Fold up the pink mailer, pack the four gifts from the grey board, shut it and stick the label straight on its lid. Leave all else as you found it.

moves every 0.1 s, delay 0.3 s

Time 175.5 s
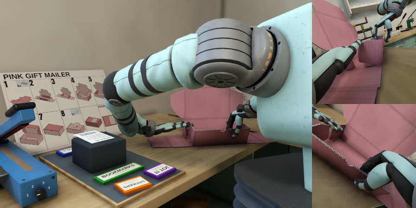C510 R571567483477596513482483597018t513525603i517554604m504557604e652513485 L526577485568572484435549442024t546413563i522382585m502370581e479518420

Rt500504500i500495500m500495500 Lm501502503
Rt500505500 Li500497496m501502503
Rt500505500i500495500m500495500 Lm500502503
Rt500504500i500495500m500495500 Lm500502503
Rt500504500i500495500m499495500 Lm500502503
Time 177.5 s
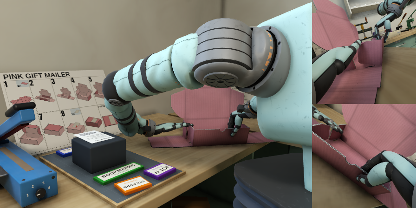C510 R571567483477596513482483597000t513534604i518544605m503544604e652514485 L526577485568572484435549442023t546413563i522382585m504372587e479518420

hold
R500502500 Lm498501501
R500502501 Lm499501501
R500501503
R500501504
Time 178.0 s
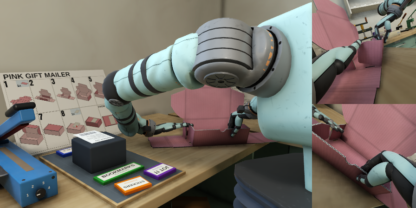C510 R571567483477596513482482597000t513534604i518543605m503544604e652514485 L526577485568572484435549442024t546413563i522382585m503371586e479519420

R500502505
R500502505
R500502505 Li501497496
R500502504
Li500501500
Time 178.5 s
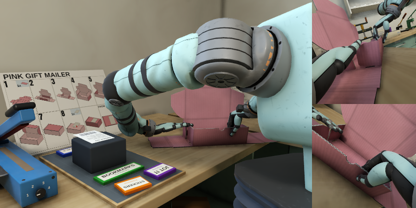C510 R571567485477596513482483597000t513534603i518543605m503544604e653513485 L526577485568572484435549442024t546413563i522382585m503371586e479518420

R500501500 Li501498497
Rt503526486i498479488
hold
Li500497496
hold
hold
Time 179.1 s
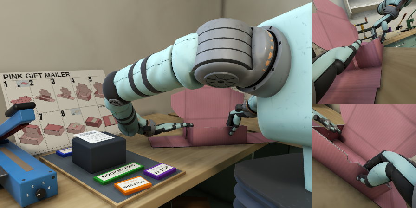C510 R571567486477596513482483597000t513535603i517544605m503544605e653513485 L526577485568572484435549442024t546413563i522382585m503371586e479518420

L499501501505501502500i500501500m499501500
L498502503510502505500i500498497
L498503504511503506500
R501502500 L497503504512504505500i501496495m499502502
L497503504512504505500i501497495m500501501
L497503505512504505500i501497496
L497503505513504505500i500498496m500501501
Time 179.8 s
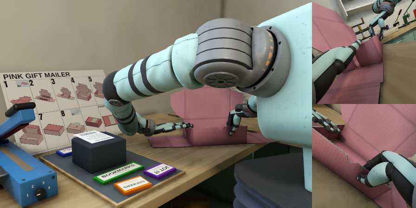C510 R571567486477596513482483597000t513535603i517544605m503544605e653513485 L524578487562578492429552452023t546413563i522382585m503372585e479519420

L498503504513503505500m500500501
L498503504512503505500i500499498
L498503505511504505500i501502501
L499503503507502503500i502502501m501500501
Li502503501
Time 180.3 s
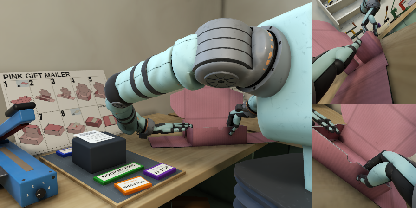C510 R571567486477596513482483597000t513535603i517544605m503544605e653513485 L522580491556583508422555470025t546413563i521378580m503372585e480520421

hold
Rt502526487 Li502503500
L501500499500500501500i502502500m499503504
Lm498504504
Li502501501m498504504
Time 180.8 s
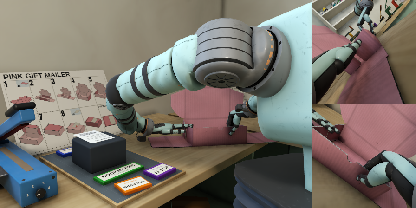C510 R571567486477596513482483597000t513535603i517544605m503544605e653513485 L521581492554583514420555477026t546413563i522379579m505369583e481521421

L501500500i502500502m497503503
L501500500500501502500m498501501
L501501500500501503500m498501501
L501502499499500504500i502502503m498501501
L501502499i502503504
